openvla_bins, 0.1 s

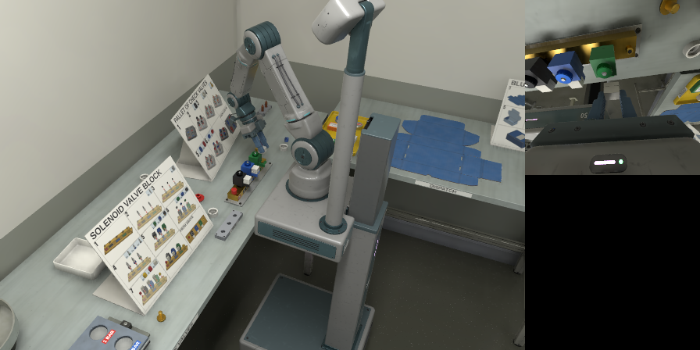R 4 -109 1848, 43 84 34, 46 -52 71, 25. Base. Camera 1148, 1 -80 -60

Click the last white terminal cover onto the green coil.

128 130 128 128 126 127 31 128 128 128
